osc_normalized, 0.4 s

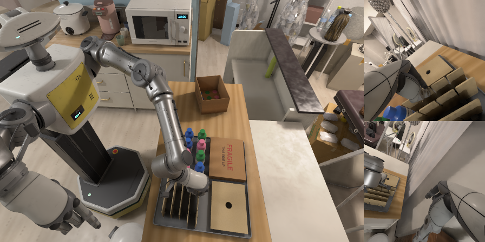R 475 -408 430, 0 0 -100, 98 -20 0, 71, tips 9 -10 133, 17 108 136, 6 47 81, -11 43 72. L 722 -175 94, 10 2 -99, -98 -18 -11, 0, tips 17 -42 135, 18 -57 136, 7 -47 73, -11 -44 65. Base. Camera 737 -447 900, -19 59 -78, 95 30 0

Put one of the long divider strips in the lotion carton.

[-0.002, 0.001, 0.001, 0.000, 0.000, 0.000, -0.39, 0.000, 0.000, 0.000, 0.000, 0.000, 0.000, 0.000, 0.000, 0.000, 0.000, 0.000, 0.000, -0.001, 0.002, 0.494, 0.001, 0.000, -0.012, 1.00, 0.000, 0.000, 0.000, 0.000, 0.000, 0.000, 0.000, 0.000, 0.000, 0.000, 0.000, 0.000, 0.000, 0.000, 0.000]
